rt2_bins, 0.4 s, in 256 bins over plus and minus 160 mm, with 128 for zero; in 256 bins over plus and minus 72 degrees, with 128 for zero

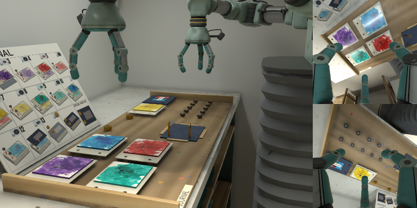R 450 -281 167, -1 0 -100, 0 100 0, 91, tips 0 -58 147, 44 25 147, -44 25 147. L 549 257 221, 0 1 -100, 0 -100 -1, 116, tips 0 69 148, 56 -32 148, -56 -32 148. Base. Camera 201 937 325, 31 -92 -23, -95 -32 0

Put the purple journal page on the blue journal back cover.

0 139 70 80 128 128 128 149 128 136 128 118 122 128 138 122 128 155 167 71 128 128 128 19 128 137 126 142 119 125 114 119 125 128 128 128
